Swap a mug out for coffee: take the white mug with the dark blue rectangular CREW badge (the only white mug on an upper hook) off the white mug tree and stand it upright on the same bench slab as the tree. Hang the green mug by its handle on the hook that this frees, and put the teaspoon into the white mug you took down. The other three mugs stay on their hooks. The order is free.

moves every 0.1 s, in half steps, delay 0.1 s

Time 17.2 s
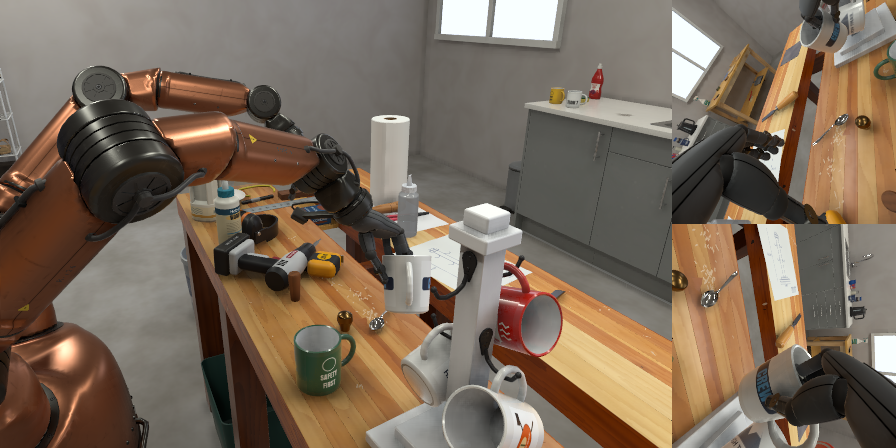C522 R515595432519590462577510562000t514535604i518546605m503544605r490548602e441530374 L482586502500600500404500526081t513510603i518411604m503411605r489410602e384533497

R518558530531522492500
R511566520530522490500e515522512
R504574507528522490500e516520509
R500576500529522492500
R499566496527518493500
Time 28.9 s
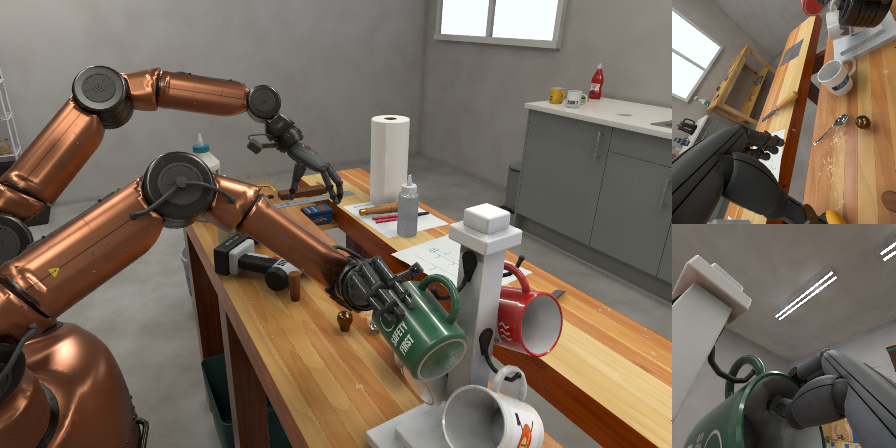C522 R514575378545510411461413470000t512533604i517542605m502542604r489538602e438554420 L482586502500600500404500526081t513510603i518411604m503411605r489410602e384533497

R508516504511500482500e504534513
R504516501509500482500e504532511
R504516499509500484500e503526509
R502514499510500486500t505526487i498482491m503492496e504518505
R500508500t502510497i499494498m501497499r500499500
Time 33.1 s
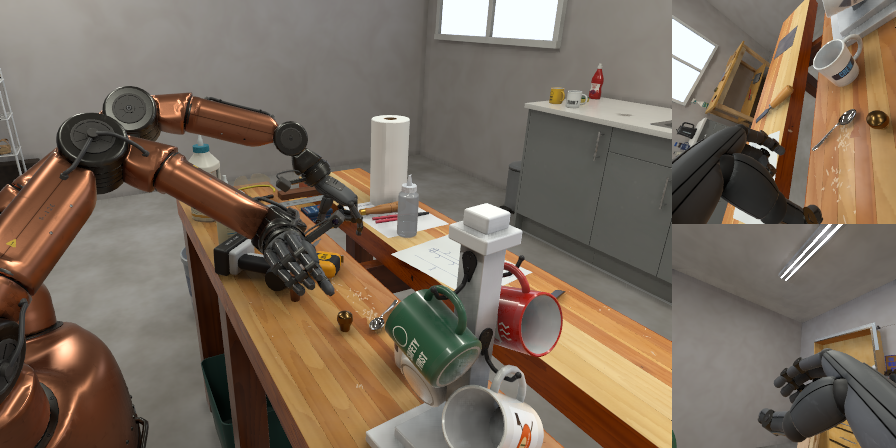C522 R487570383556534424464428441026t513520604i517559605m503558605r490559602e401541435 L498605496502600508404499527042t513498601i513424602m505463562r492466556e400543492

R491484391523484518500 L570578470511502494500t500495498i500503500r500500499
R499484391521484518500 L571578472511502494500t500487497i501511498m500500498r500500498
R498484389521484518500 L569576473511500496500t500495497i501507498m500500501r500501500
R498486389522484516500 L559564474509500497500t501494497m500500501r500500501
R496486389522486516500 L546552480508502497500t501495498i501506499m500500501r500500501
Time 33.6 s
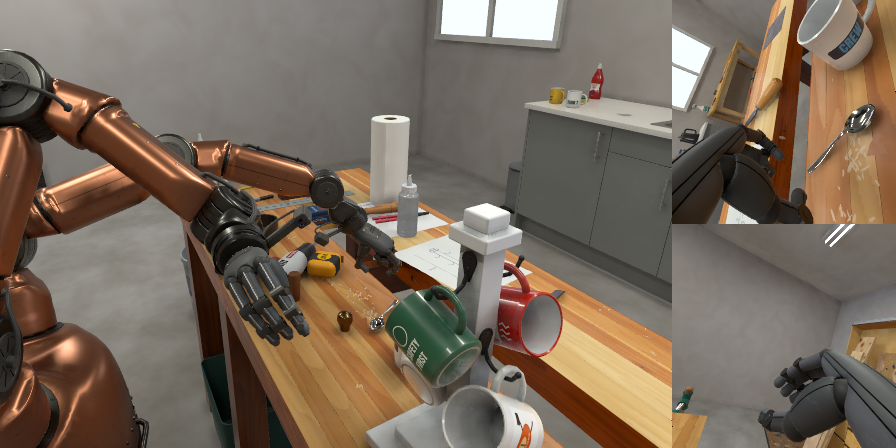C522 R484566354558559444487439422026t513520604i517559605m503558605r490559602e393519412 L517626489505598518404500528021t513484593i514438593m505463561r492466554e418564481

R496488406518488515500e484460408 L525528492t500497499i501505499m500500499
R497490429512490511500e486474429 Lt500493498i502511496m500500497r500500498
R497492461508494504500e492488465 Lt500498500i500502500m501500500r500499500
R498496488503498501500 Lt501498500m500500501r500500501
Li499499501r500500501
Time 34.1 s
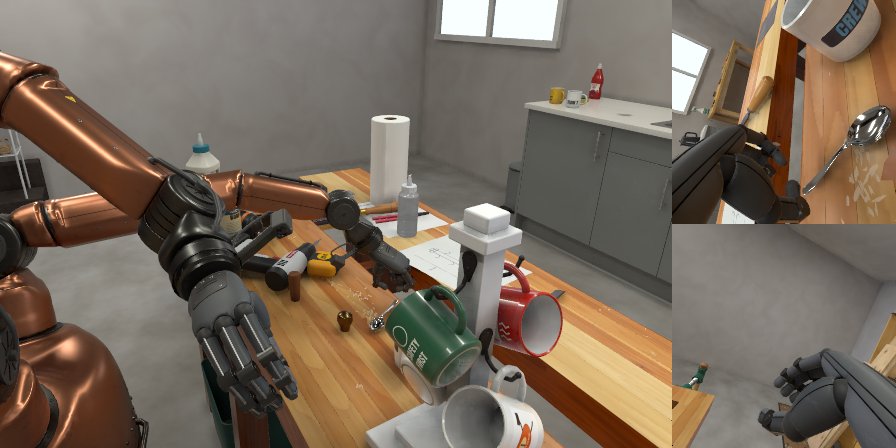C522 R483564332556573461502452413026t513520604i517559605m503558605r490559602e390509391 L523633486506597521404500529010t514478590i515448589m505463561r492466554e423576475

L500500500t501493497i501507497m500500499r500500498
L499502498t500499500i500499500m499500500r500500499
L497524499m500500501r500500501
L496548499i499495502m500500501r500500501
L498548501500502500500r500500501
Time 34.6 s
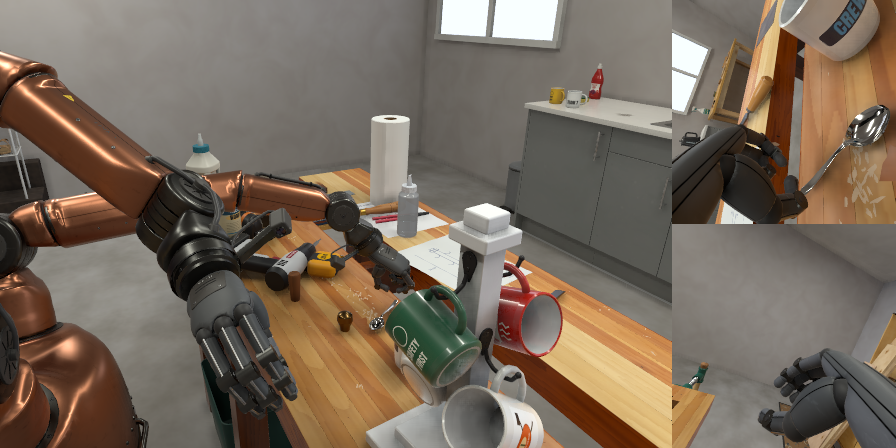C522 R483564332556573461502451413026t513520604i517559605m503558605r490559602e390509391 L523635486506597521404500529008t515475590i515446591m505464562r492466555e423577475

L500534500
L498520501500498500500
L494508502498494501500
L487504504494490500500
L482500508490484501500
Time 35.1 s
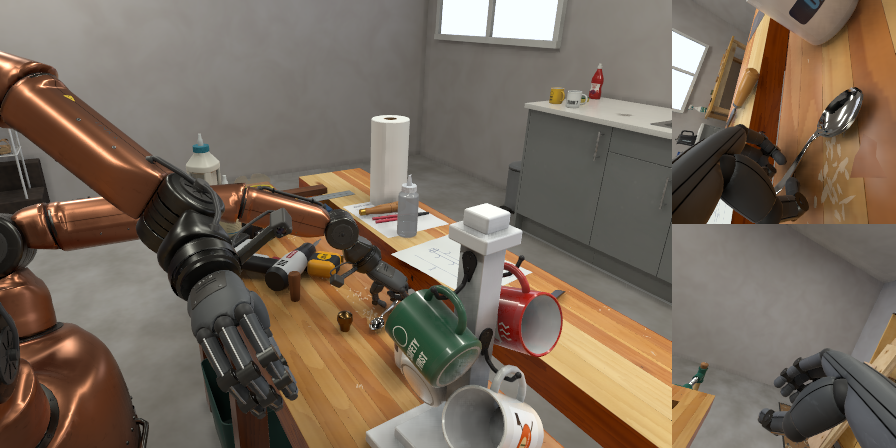C522 R483564332556573461502451413026t513520604i517559605m503558605r490559602e390509391 L523644486506598521404500528010t514477590i514444591m505464563r492466556e423581476

L478498510488480502500
L475498506486478503500
L472500505484480503500
L476500504484482501500
L482498504485488501500
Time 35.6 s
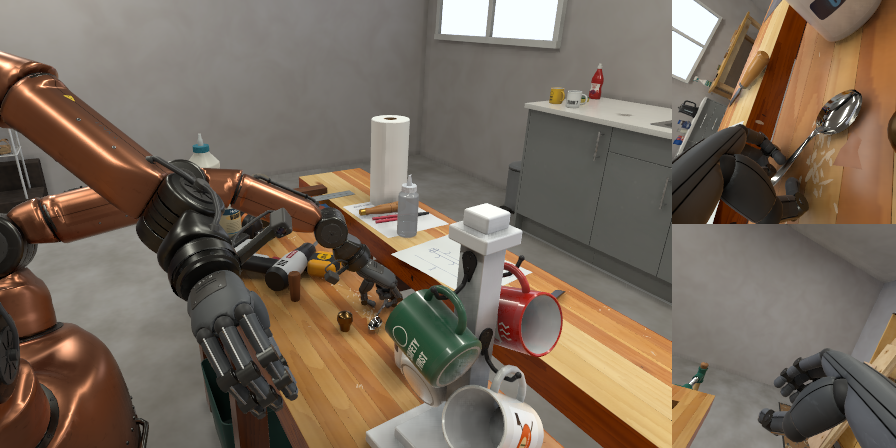C522 R483564332556573461502451413026t513520604i517559605m503558605r490559602e390509391 L516644488501600510401500510010t514477590i514444591m505464563r492466556e420571480

L487498504490494501500
L496498512494498502500
L504500520496500501500
L506500523496500499500
L503500522
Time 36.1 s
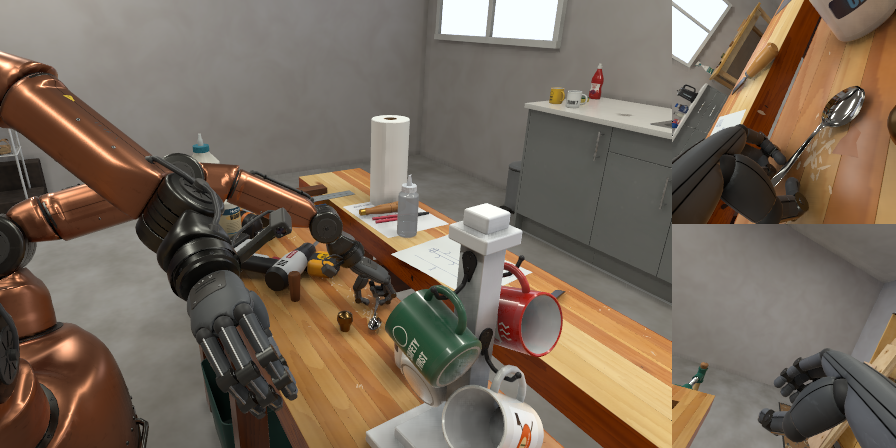C522 R483564332556573461502451413026t513520604i517559605m503558605r490559602e390509391 L514644490500600501400500504010t514477590i514444591m505464563r492466556e418571484

L500500513500500500500
hold
L501498502
hold
hold
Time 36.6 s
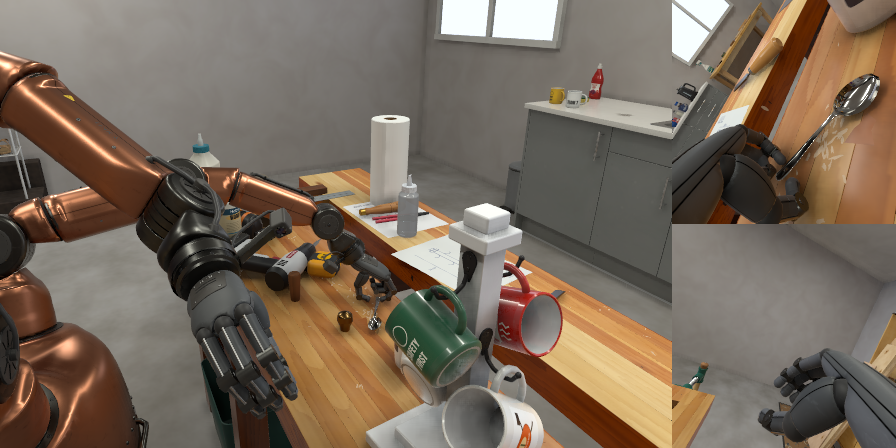C522 R483564332556573461502451413026t513520604i517559605m503558605r490559602e390509391 L515644493500600500400500504010t514477590i514444591m505464563r492466556e418574485

L506498500500512500500
L513498500500522500500
L509500501500516500500
L502500499
hold
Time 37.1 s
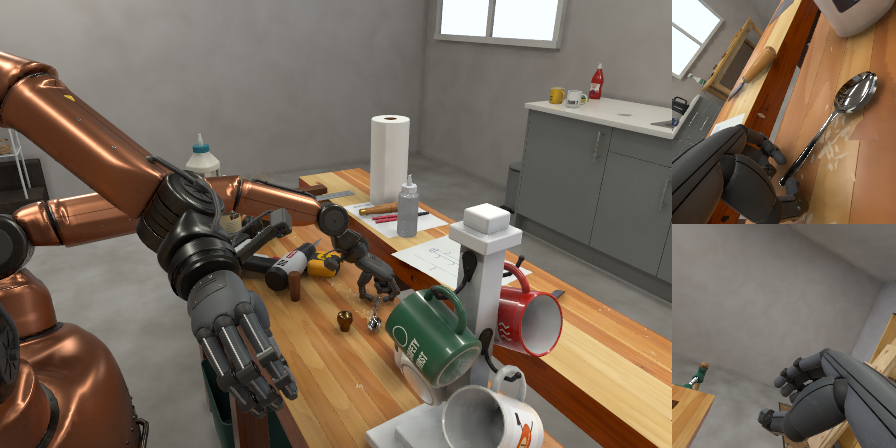C522 R483564333556573461502451413026t513520604i517559605m503558605r490559602e390509391 L516644493500600500401500514010t514477590i514444591m505464563r492466556e420580484

hold
hold
L500500500
L500502500
hold
L500502500t500495500i500505500
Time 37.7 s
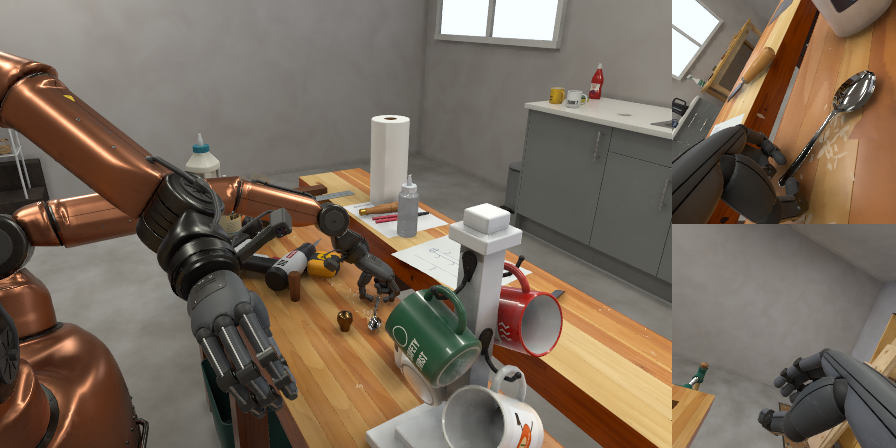C522 R483564332556573461502451413026t513520604i517559605m503558605r490559602e390509391 L516645493500600500401500515010t514477590i514444591m505464563r492466556e420580484

hold
hold
Li500505500
Li500505500
Lt500499500
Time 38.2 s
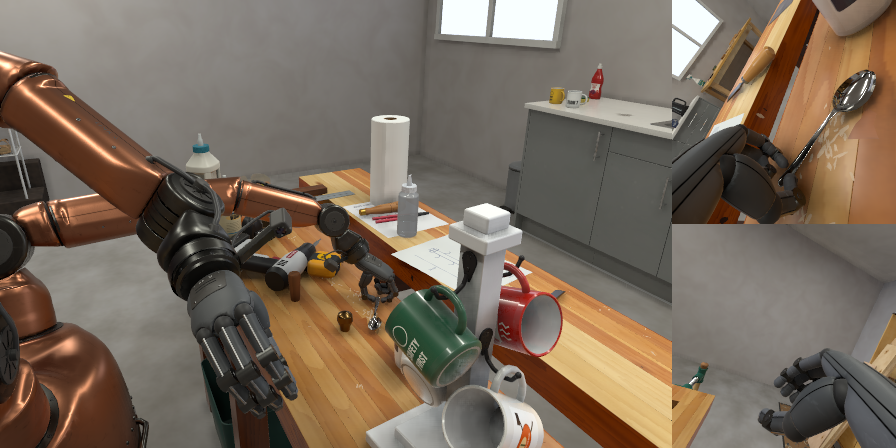C522 R483564332556573461502451413026t513520604i517559605m503558605r490559602e390509391 L516645493500600500401500515002t514472590i515450592m505464562r492466556e420581484

Lt500504500i500505500
Li500505500
hold
Lt500496499i500500499m500500499r500500499
L498502501t501493498i501501498m500500497r500500497
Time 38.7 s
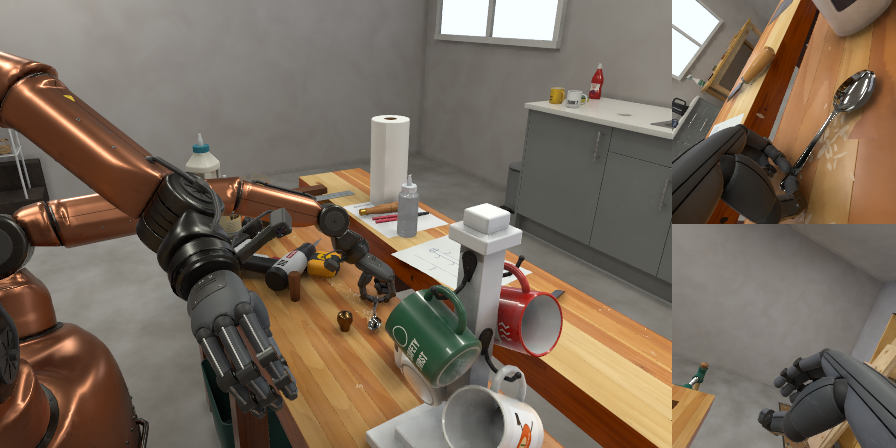C522 R483564332556573461502451413026t513520604i517559605m503558605r490559602e390509391 L516645493500600500401500515002t514475590i516457592m505464562r492466556e420581484

hold
Li500502499m500500497
L500502500t500496499i500503499m500500497r500500498
Lr500500498
Lm500500497r500500498
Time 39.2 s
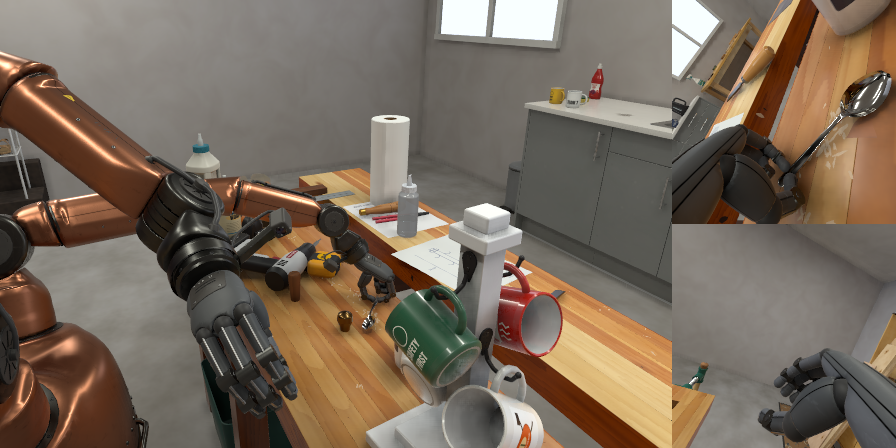C522 R483564332556573461502451413026t513520604i517559605m503558605r490559602e390509391 L516645493500600500401500515000t514472590i516456590m505463558r492466552e420581485

hold
Lm500500498r500500498
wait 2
L501498497506500498500m500499499r500499499
L501494497510500499500
L501486496516502497500
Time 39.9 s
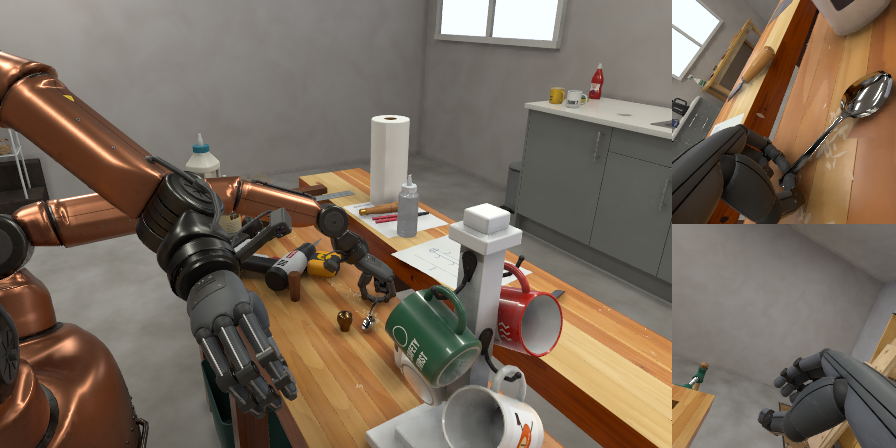C522 R483564332556573461502451413026t512520604i517559605m503558605r490559602e390509391 L516645493501600502401500514000t514472591i516456590m506463555r492466549e419579484

L500478494520502496500
L497472491528500495500
L496468489533500493500
L497464486535500492500
L497466484536500494500t501495497i500501500r500499499
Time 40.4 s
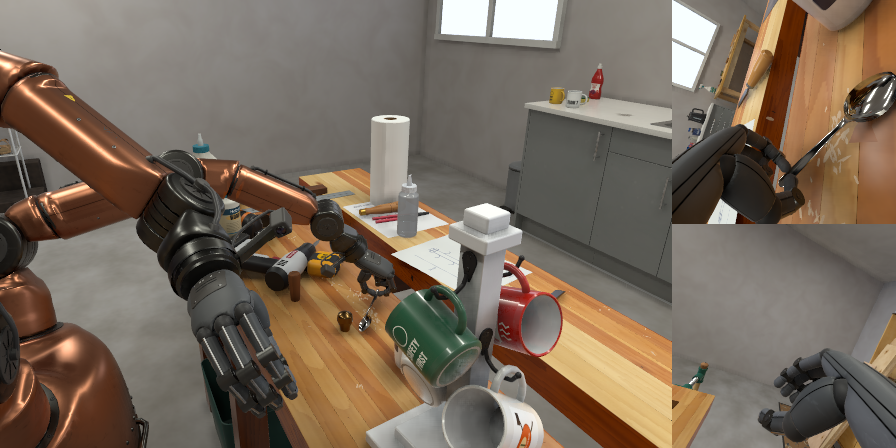C522 R483564332556573461502451413026t513520604i517559605m503558605r490559602e390509391 L516639492505597524401502515000t514472591i516456590m506462554r492465549e419565479

L496466482538500494500
L496468480537500492500
L495468479537500492500
L494468477538498494500
L494468477538498494500
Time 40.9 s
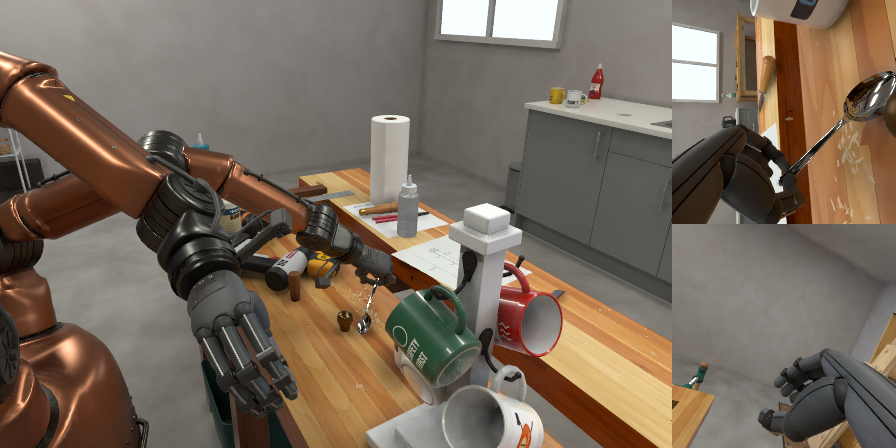C522 R483564332556573461502451413026t513520604i517559605m503558605r490559602e390509391 L515630488512583555401503517000t514472590i516456591m506462554r492464548e421554452

L494470475537500492500
L495472472537500492500
L494472470538498494500
L494476470540498493500
L495474468537500492500
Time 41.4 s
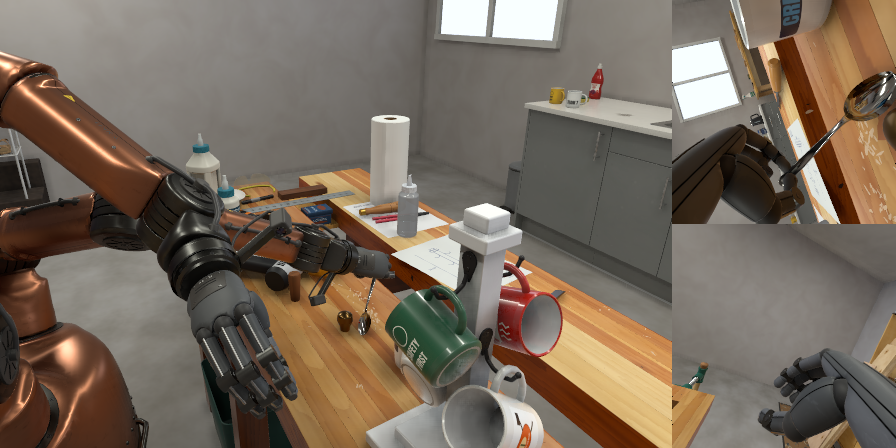C522 R483564332556573461502451413026t513520604i517559605m503558605r490559602e390509391 L514621482517558580402504517000t514472590i516455591m506462554r492464548e419564419

L506454460527506493500
L519432456518510496500t501497499i501503499
L528420457510512499500
L492520513496498501500t500498502i500501501m500501508r500502508
Lt499497502
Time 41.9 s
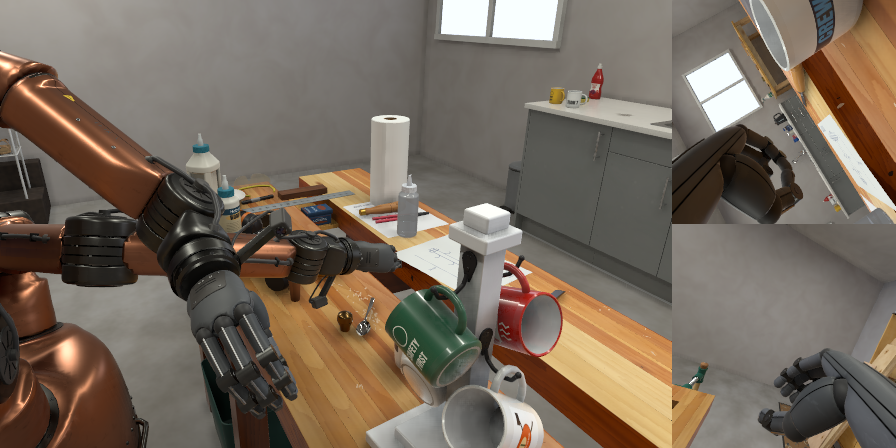C522 R483564332556573461502451413026t513520604i517559605m503558605r490559602e390509391 L518605471525538589403505525000t515468588i517458590m506463554r492464548e414568407

hold
Lt500496501
Lt501498499i501503498r500500499
L501502502498500501500t501498498m500500499r500500499
L500508506486500503500t501503499i500499499
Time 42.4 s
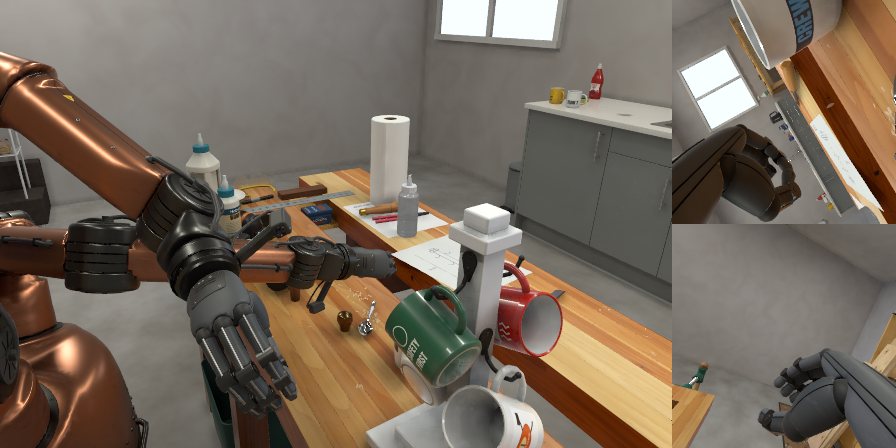C522 R483564332556573461502451413026t513520604i517559605m503558605r490559602e390509391 L515613475522541589402505521000t514466591i516456592m506464562r492466555e415572407

L498516511477500506500t500508500i499492500m499500500r500500501
L497518516469500508500t500511500i499488500m500500501
L499522517465502510500i498489500m500500501
L499522517465502510500
L498522518465502510500
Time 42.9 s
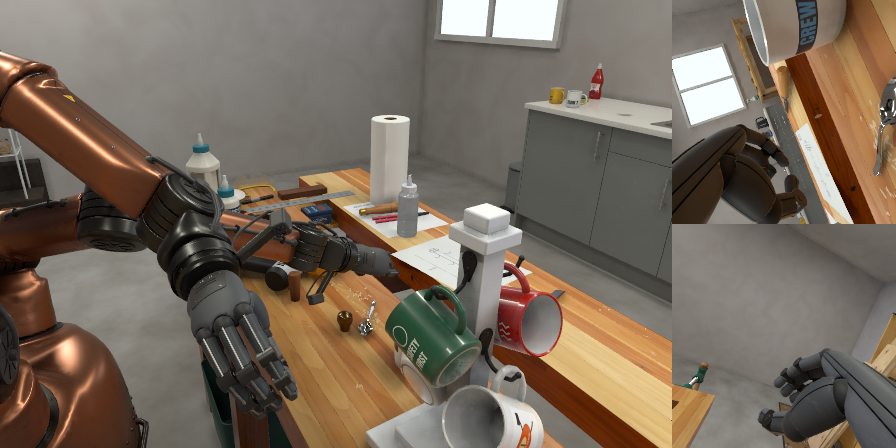C522 R483564332556573461502451413026t513520604i517559605m503558605r490559602e390509391 L515618478519560577402504521007t515475590i516447592m505464562r492466555e417559420

L498520518465502508500
L499520517463502508500
L499522517463502510500
L500520519465502510500
L499522517465500508500
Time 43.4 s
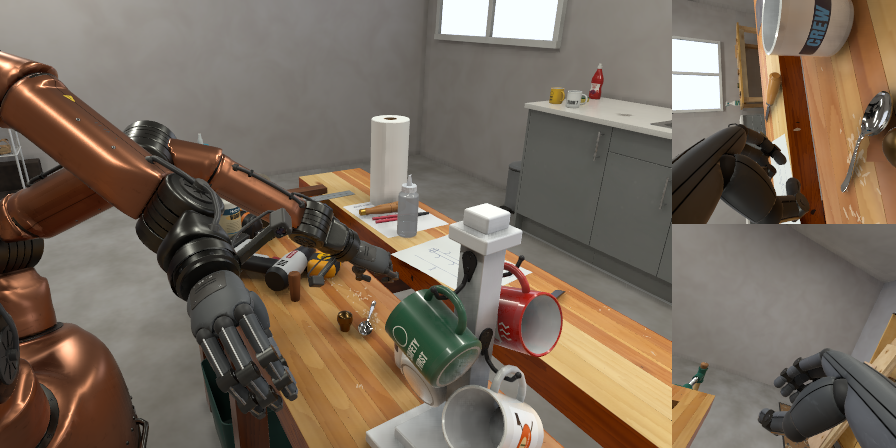C522 R483564332556573461502451413026t513520604i517559605m503558605r490559602e390509391 L514625481513584553402502521011t515477590i514444592m505464562r492466556e418549451

L499522517465500508500
L499522517465502510500
L499522517465502508500
L499522517463502508500
L499522517465502508500
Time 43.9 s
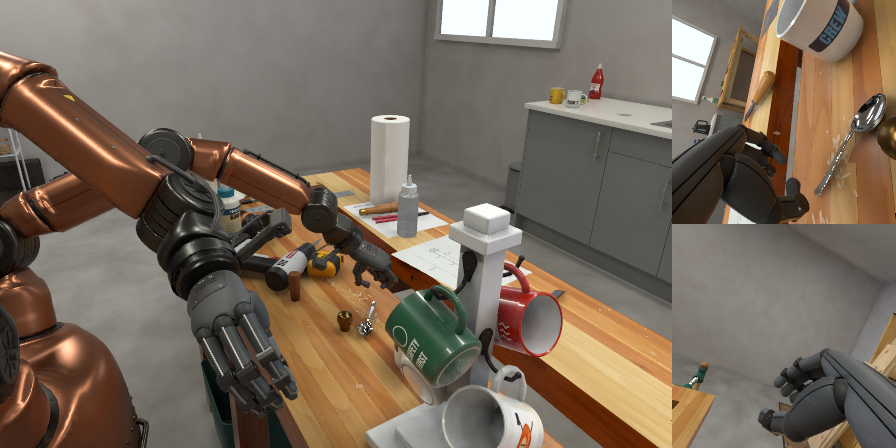C522 R483564332556573461502451413026t513520604i517559605m503558605r490559602e390509391 L514632486506597523402501521011t515477590i514444592m505464562r492466556e417557478

L501518515470502506500
L499514511480502504500
L499508504491500503500
hold
hold
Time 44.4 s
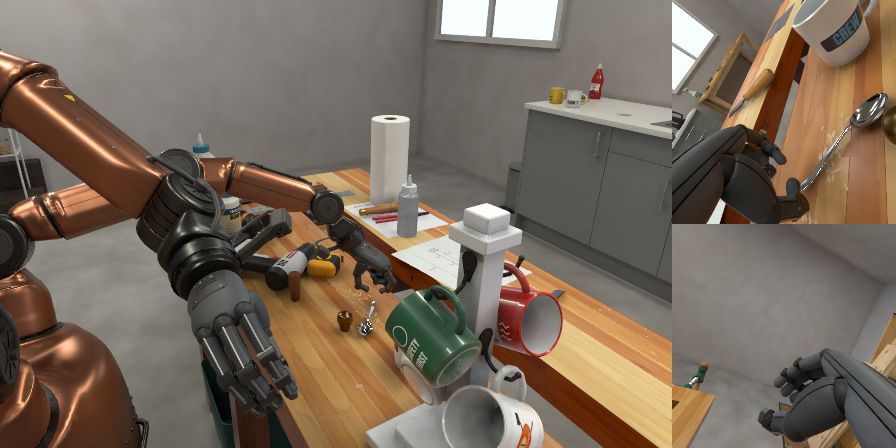C522 R483564333556573461502451413026t513520604i517559605m503558605r490559602e390509391 L514636489500600500402500522011t515477590i514444592m505464562r492466556e417570487

hold
L497518497500502500500
L496536493500504500500
L496538495500504500500
L499528498
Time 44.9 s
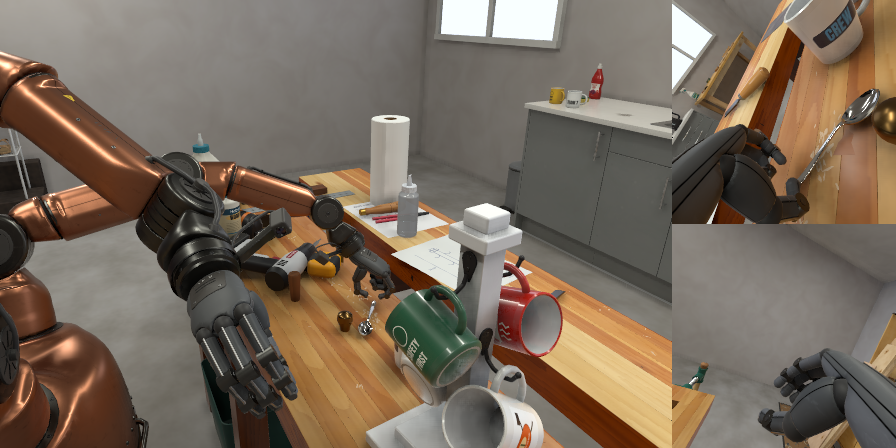C522 R483564332556573461502451413026t513520604i517559605m503558605r490559602e390509391 L513640488500600500403500523011t515477590i514444592m505464562r492466556e417572487

L500516500
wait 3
L500500500
hold
L500502500
Lt500495500i501505500
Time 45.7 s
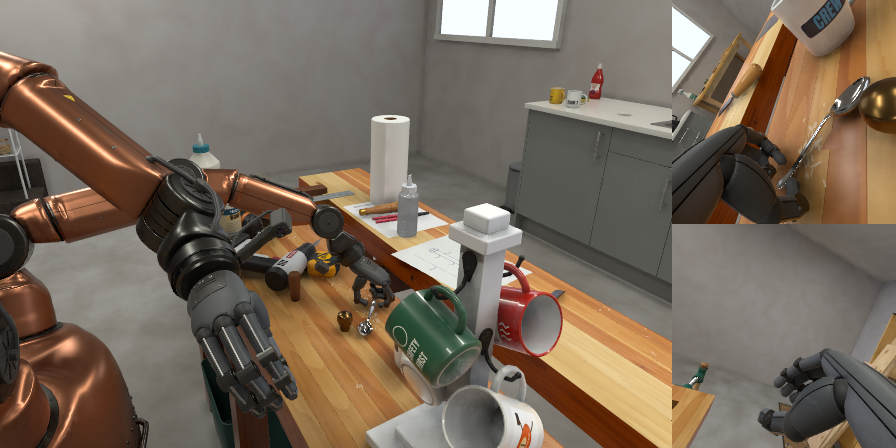C522 R483564332556573461502451413026t513520604i517559605m503558605r490559602e390509391 L513644488500600500403500524011t515477590i514444592m505464562r492466556e417575487

hold
Li501505500
Li500505500
Li500505500
Lt500499500i500505500
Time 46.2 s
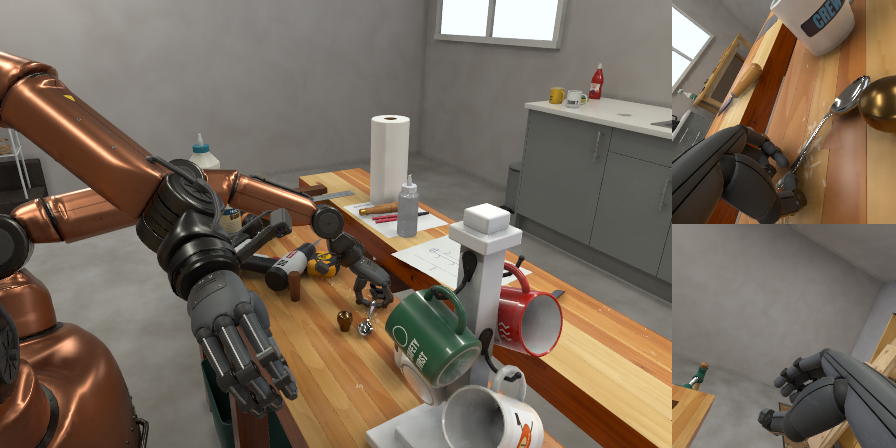C522 R483564332556573461502451413026t513520604i517559605m503558605r490559602e390509391 L513645488500600500403500524003t515472590i515450592m505464562r492466556e417575487

Lt500504500i501505500
Li501505499
Lt500498499i500502498
Lt500496500i500502499
Li500501500
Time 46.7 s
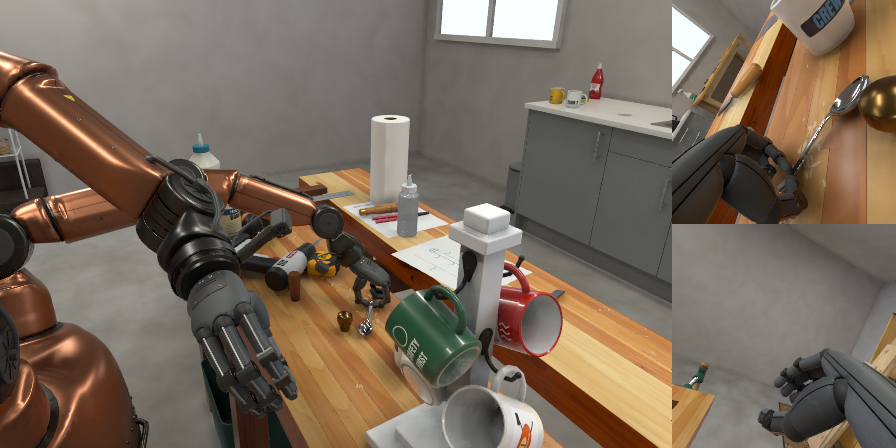C522 R483564332556573461502451413026t513520604i517559605m503558605r490559602e390509391 L513645488500600500403500524002t515475590i516457591m505464562r492466556e417575487

L500500500t500501500
L500502500t500498498i501504498m500500498r500500498
L499504498m500500497
Lt501495498i501505497r500500497
Lt500495499i500505498m500500497
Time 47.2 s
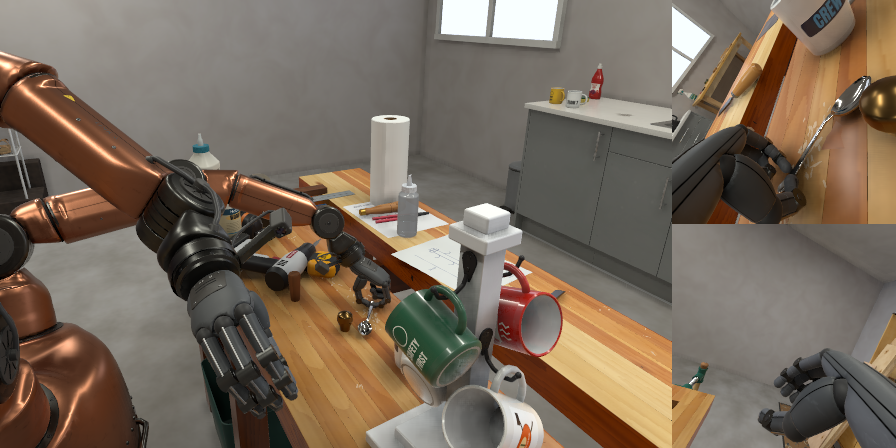C522 R483564332556573461502451413026t513520604i517559605m503558605r490559602e390509391 L513645488500600500403500524001t515473590i516457591m506464561r492466554e417576487

L498502501m500500497r500500498
Lr500500498
hold
Lm500500497r500500498
hold
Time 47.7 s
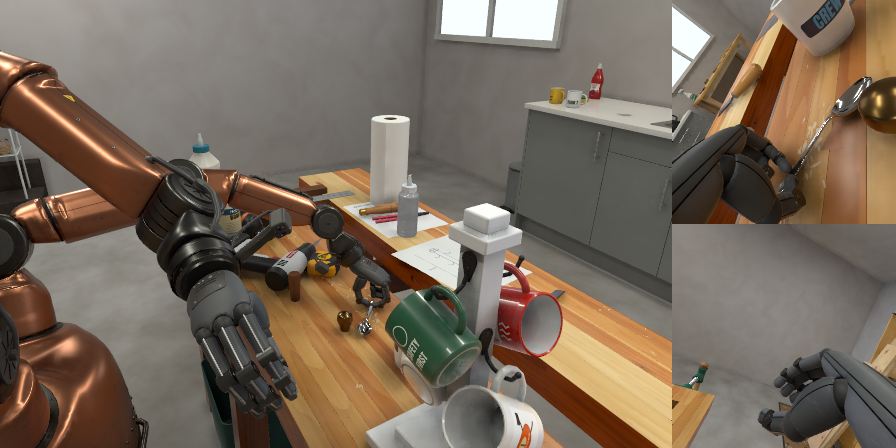C522 R483564332556573461502451413026t513520604i517559605m503558605r490559602e390509391 L513644488500600500403500524000t514473591i516457592m506463557r492466551e417575487

hold
L498500501504500499500m500499499r500499498
L499494498510500499500
L503488497514504497500
L507484496517508494500
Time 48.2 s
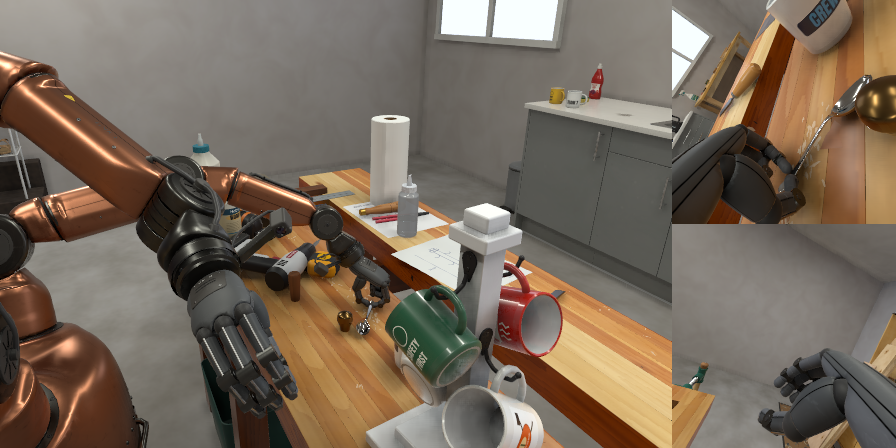C522 R483564333556573461502451413026t513520604i517559605m503558605r490559602e390509391 L513644488501600505403500524000t514472590i516459591m506463554r492465548e417573487

L509482490521514495500t500496499r500499500
L515476487523518494500i500502499
L498500501500500500500
Lt501496499
L496506506494496502500
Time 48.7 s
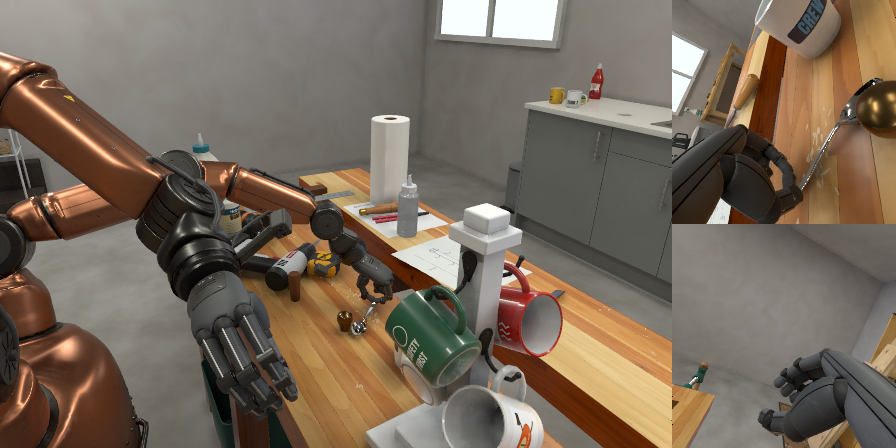C522 R483564332556573461502451413026t513520604i517559605m503558605r490559602e390509391 L514642487504599515405500530000t514469590i516460590m506463554r492464548e418570484

hold
hold
L497498497496500501500
L494498494490500501500t500499499i500500499m500500501r500500501
L492498490486502503500t500503500i499493501m500502503r500501504
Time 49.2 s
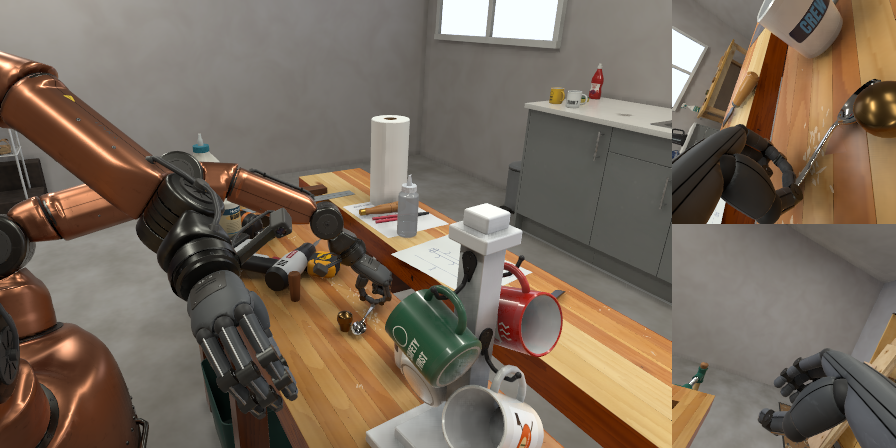C522 R483564332556573461502451413026t513520604i517559605m503558605r490559602e390509391 L514642486503599511405500530000t515468590i516460591m506463554r492464548e418571485

L490500489482502504500t500508501i498486501m500502505r500502506
L493504492487502504500t500508501i498486501m500500506r500502506
L496508495492502503500m499499505
L499512496t500503500m499499504
L498512501
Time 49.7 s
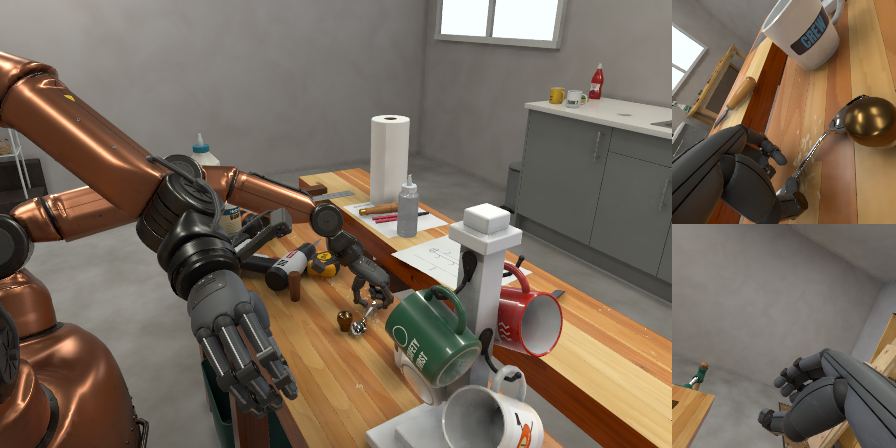C522 R483564332556573461502451413026t513520604i517559605m503558605r490559602e390509391 L512643484501600500405500531009t514476591i514445592m505463561r492466555e417573488

L498506501m500500501
hold
L500500500
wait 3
L500500500
L500502500
hold
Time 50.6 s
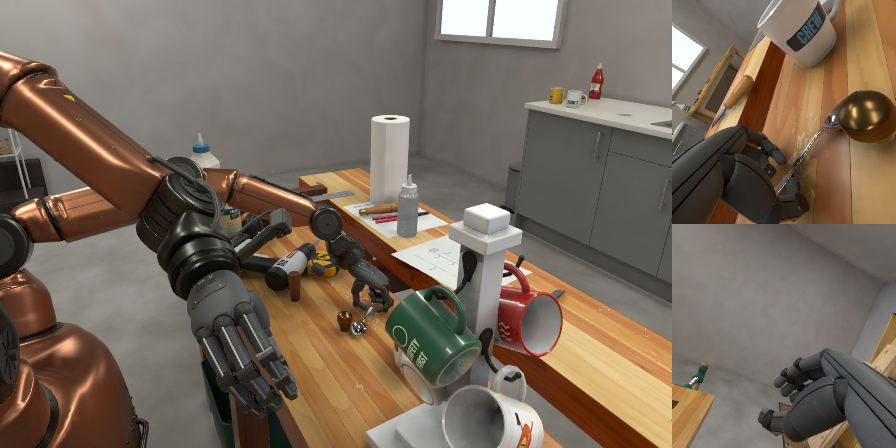C522 R483564332556573461502451413026t513520604i517559605m503558605r490559602e390509391 L512645484501600500405500531011t514477591i514444592m505463562r492466555e417575488

L500502500
L498502501t500495500i501505500
L498502501
hold
Li500505500
hold
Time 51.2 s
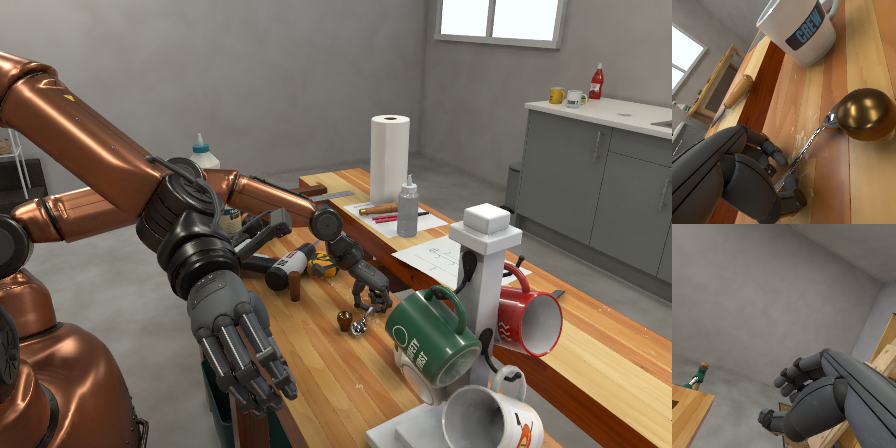C522 R483564332556573461502451413026t513520604i517559605m503558605r490559602e390509391 L512645484501600500405501531004t514473591i515448591m505463562r492466555e417575488

L500502500t500499500i500504500
Lt500504500i501504501
Li500504501
Li500504500
Lt500500499i499500500
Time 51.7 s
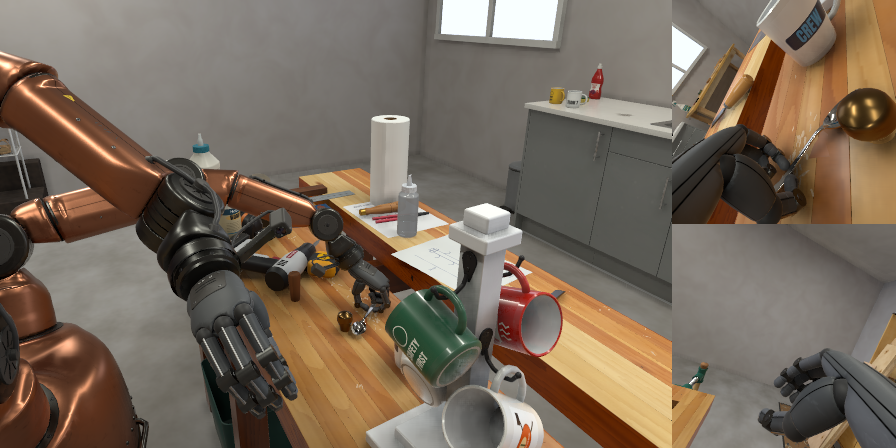C522 R483564332556573461502451413026t513520604i517559605m503558605r490559602e390509391 L512645484501600500405501531003t514474590i516454592m505463562r492466555e417575488

Lt500496499i500502499m500500499r500500499
Lt501495498i501503498m500500497r500500497
hold
Lt500496499m500500497
L499496498504500499500m500500497r500500498
L499492498509500497500r500500498
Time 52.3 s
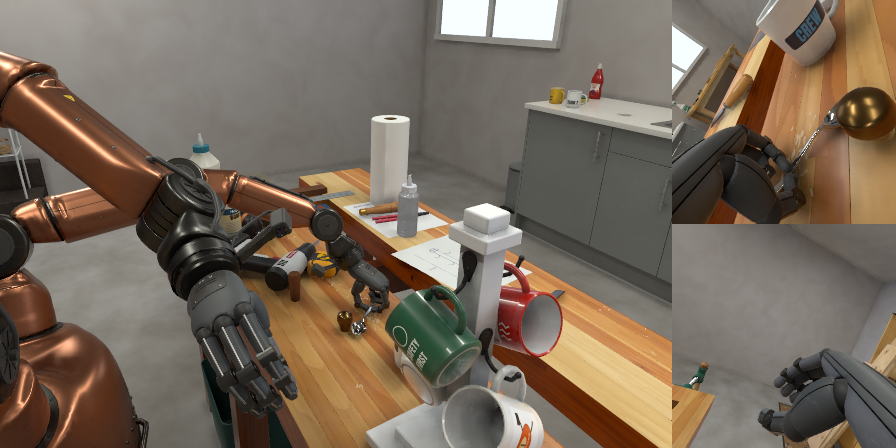C522 R483564332556573461502451413026t512520604i517559605m503558605r490559602e390509391 L512645484501600500405500531000t515472589i516456590m505463559r492466553e417575488

L499490498513500496500i500503499m500500497r500500498
L503486501515500493500i500504499r500500498
L508484504516504492500
L512482504518510492500t501496499m500499498r500499498
L516482503518514492500
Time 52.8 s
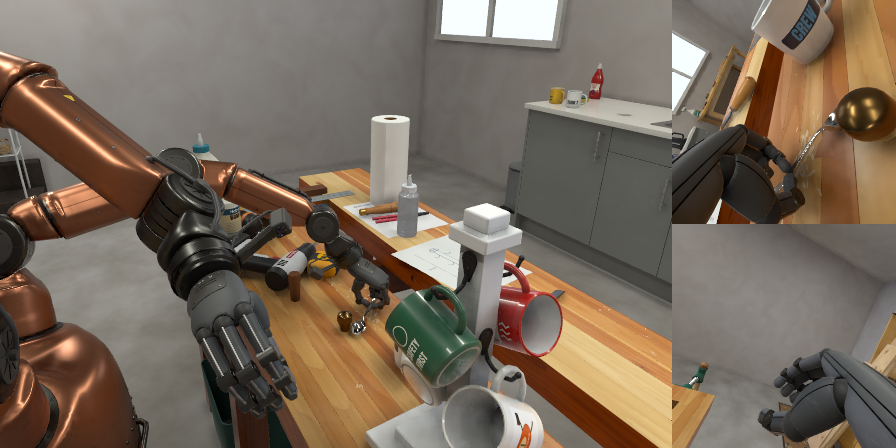C522 R483564332556573461502451413026t513520604i517559605m503558605r490559602e390509391 L513642485506599512405501533000t514472590i516456592m505463556r492466550e417569486

L518480504520514491500
L518480504522516490500
L520478502521518489500
L518478496523518486500
L513478489522518484500
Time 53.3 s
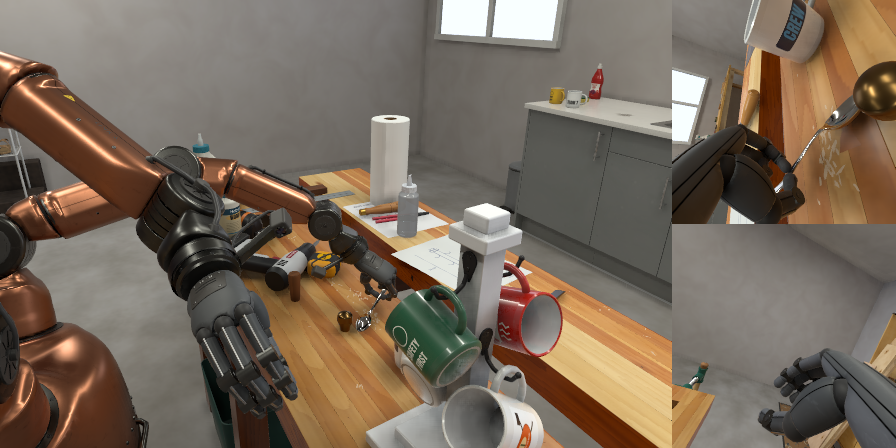C522 R483564332556573461502451413026t513520604i517559605m503558605r490559602e390509391 L519637486518594529412502547000t514472590i516456592m505462554r492465548e418568484

L508480485522518484500
L507480483522518484500
L504480482522520484500
L502480482521520482500
L501480483519518481500
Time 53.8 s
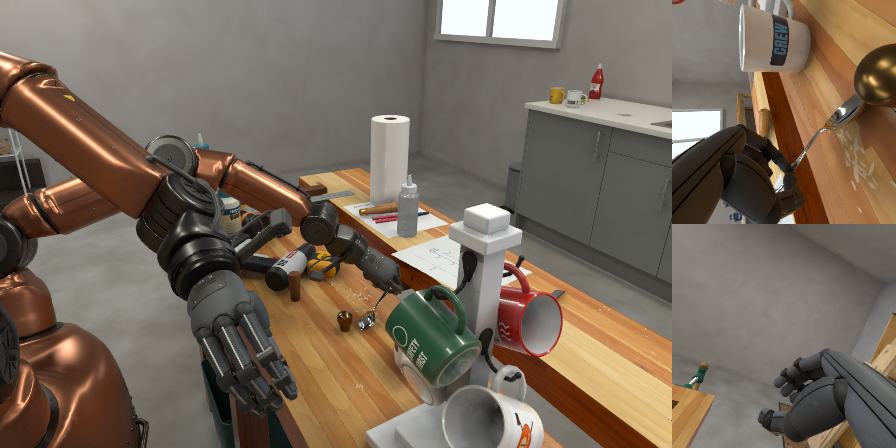C522 R483564332556573461502451413026t513520604i517559605m503558605r490559602e390509391 L522631483538582543422503562000t514472590i516456592m505462554r492465548e417561480

L500480481519518481500i501505497r500499500
L498482482519520481500
L496482482518520479500
L494484483516518478500
L492484484516518478500
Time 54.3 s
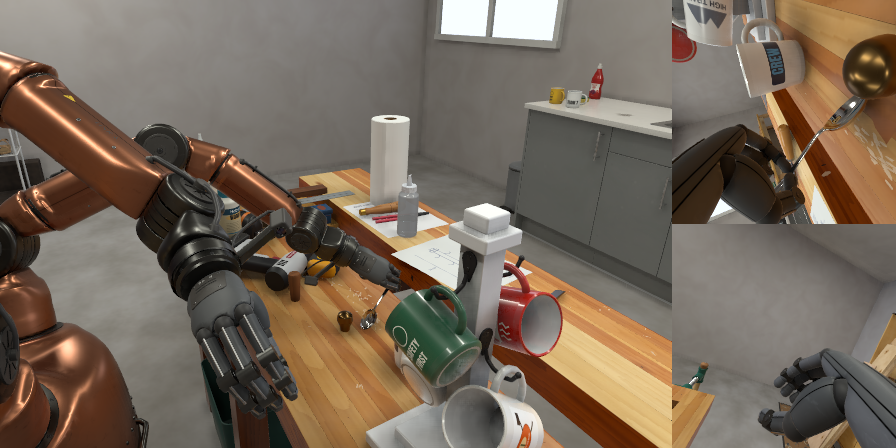C522 R483564332556573461502451413026t513520604i517559605m503558605r490559602e390509391 L522625478561564548436504576000t514472590i516456592m505462554r492465548e416553474

L489486485516518480500
L487488487514516480500
L487490487511514482500
L490492491508512485500
L492490494506510487500
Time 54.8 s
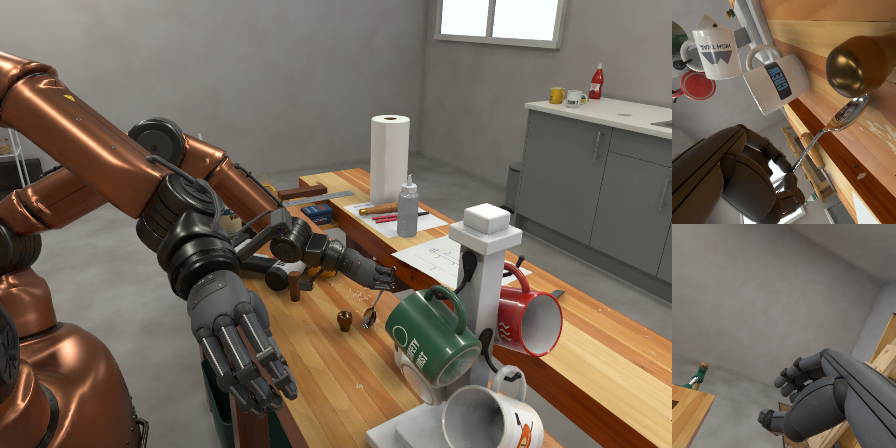C522 R483564332556573461502451413026t513520604i517559605m503558605r490559602e390509391 L520621474578544544449505586000t515472590i516456592m505462554r492465548e415549470

L492484496506508492500
L497472497
L501456497
L503444495499502498500
L503434491
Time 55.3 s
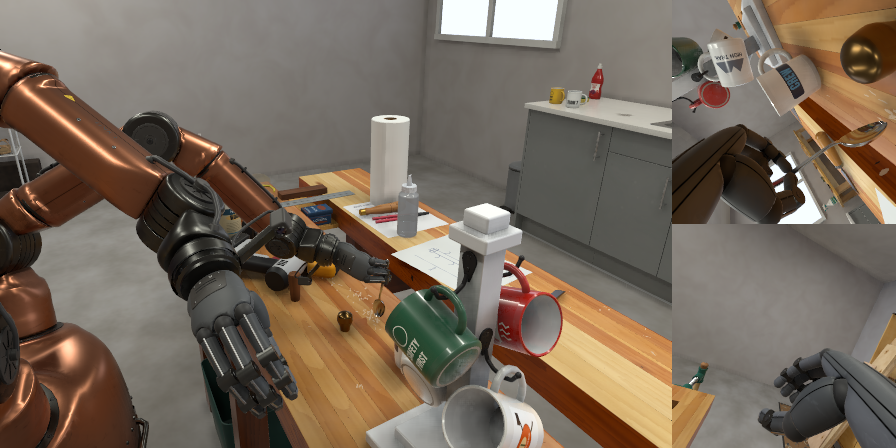C522 R483564332556573461502451413026t513520604i517559605m503558605r490559602e390509391 L519615473583537541455504589000t515472590i516456592m505462554r492465548e413546471

L506426487500504500500
L508424485500506500500
L513428481500506500500
L517436475500506500500
L527454461500506500500
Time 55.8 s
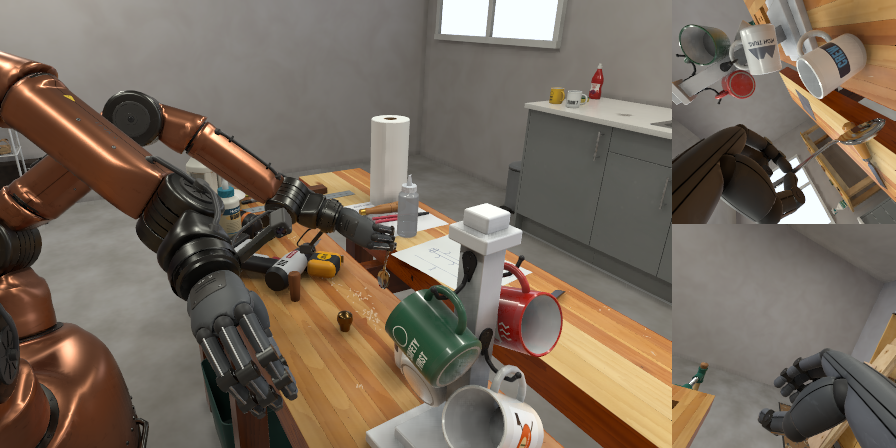C522 R483564332556573461502451413026t512520604i517559605m503558605r490559602e390509391 L521595469585537537459505591000t515472590i516456592m505462554r492465548e407538472

L533474449500506500500
L538490443500506500500
L538496443500506500500
L536500444500506500500
L535502442500506500500
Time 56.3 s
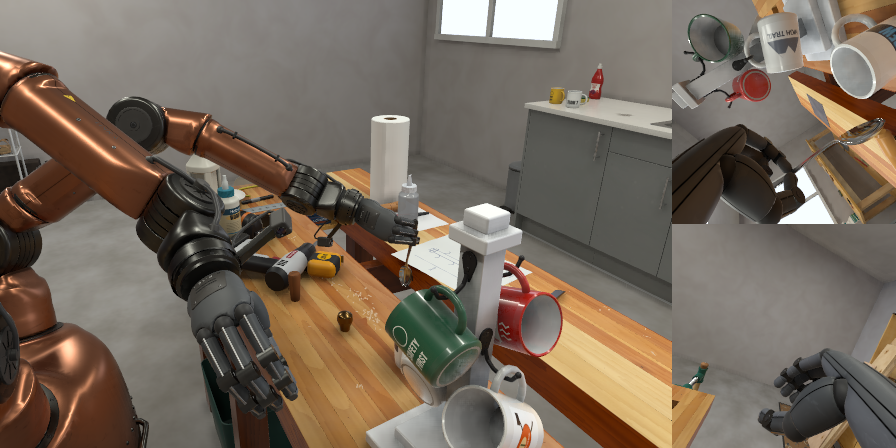C522 R483564332556573461502451413026t513520604i517559605m503558605r490559602e390509391 L530589455587537532464505593000t515472590i516456592m505462554r492465548e411542468

L533502447500504500500
L527500455500504500500
L515500476
L505498490
hold
